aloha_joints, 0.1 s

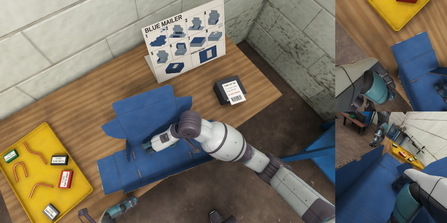R joints 47 19 -28 108 50 -85 -35, 637 -10 20, 8 0 -100, 28 96 2, 119, tips 22 -11 151, 30 130 153, 6 130 154. L joints 33 70 -29 125 82 -63 122, 507 223 59, 1 -91 -41, -15 -40 90, 3, tips 21 -46 153, 30 -70 154, 6 -70 154. Torso joints 467. Base. Camera 483 57 978, 28 -18 -94, -56 -83 0
[0.577, 1.215, -0.503, 2.183, 1.424, -1.100, 2.130, 0.03, 0.021, -0.046, 0.153, 0.030, -0.070, 0.154, 0.006, -0.070, 0.154, 0.825, 0.325, -0.482, 1.890, 0.865, -1.481, -0.616, 1.00, 0.022, -0.011, 0.151, 0.030, 0.130, 0.153, 0.006, 0.130, 0.154, 0.467, 0.000, 0.000, 0.000]

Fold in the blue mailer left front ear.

[0.579, 1.213, -0.504, 2.181, 1.425, -1.103, 2.130, 0.04, 0.021, -0.046, 0.154, 0.030, -0.070, 0.155, 0.006, -0.070, 0.154, 0.824, 0.325, -0.486, 1.880, 0.864, -1.479, -0.623, 0.99, 0.022, -0.008, 0.152, 0.030, 0.130, 0.154, 0.007, 0.130, 0.155, 0.467, 0.000, 0.000, 0.000]
